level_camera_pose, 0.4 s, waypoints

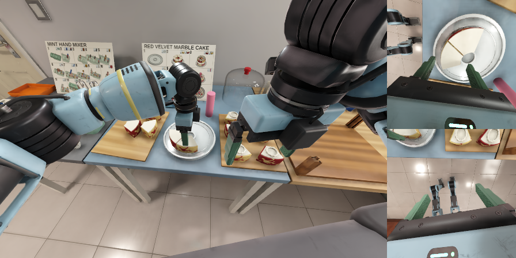R 127 214 139, 0 100 0, 99 0 15, 110. L -24 362 322, 0 100 -1, 11 1 99, 75. Base. Camera 458, 0 72 69, 100 0 0
R532554285500600500599500515110 L494590330500600499511501599075 B500500500

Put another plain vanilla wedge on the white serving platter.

L494591330 B533515437
